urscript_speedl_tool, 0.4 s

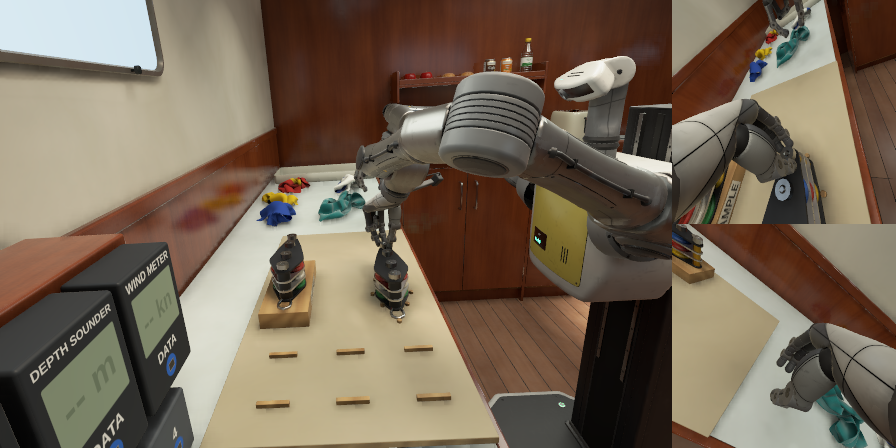R 104 294 1241, 0 100 0, -100 0 1, 35, tips 14 25 134, 26 76 135, 7 76 135, -11 44 71. L 100 351 887, 0 100 0, 49 0 -87, 17, tips 16 -33 135, 26 -67 135, 7 -67 135, -11 -47 60. Base. Camera 1269, -2 32 95, 100 6 0

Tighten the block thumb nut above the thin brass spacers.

speedl(in_tool([0.000, 0.000, 0.000, 0.00, 0.00, 0.00]), a=5) # right
rq_move(169) # right
set_thumb([0.000, 0.000, 0.000]) # right
set_index([0.000, 0.000, 0.000]) # right
set_middle([0.000, 0.000, 0.000]) # right
set_ring([0.000, 0.000, 0.000]) # right
speedl(in_tool([0.000, -0.001, -0.001, 0.00, 0.00, -0.41]), a=5) # left
rq_move(205) # left
set_thumb([0.000, 0.014, 0.002]) # left
set_index([0.001, -0.010, 0.001]) # left
set_middle([0.000, -0.011, 0.002]) # left
set_ring([0.000, 0.000, 0.000]) # left
set_base([0.000, 0.000, 0.000])
